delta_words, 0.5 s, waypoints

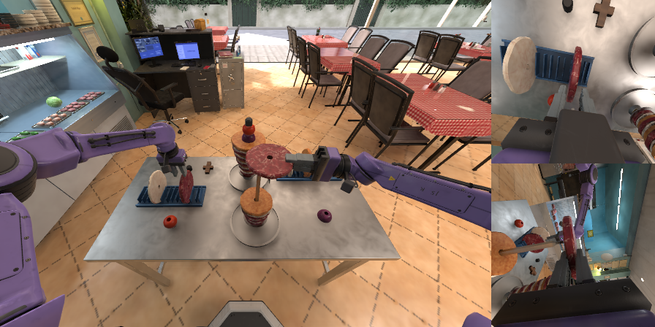R 125 329 340, -99 1 14, 0 -100 1, 15. L -281 523 470, 0 100 8, 100 0 1, 29. Base. Head 0 45. Camera 718, 0 70 71, 100 0 0

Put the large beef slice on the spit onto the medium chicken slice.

R left 26 down 7 near 6 tipaway 0 close 7 L right 0 tipaway 0 B500500500
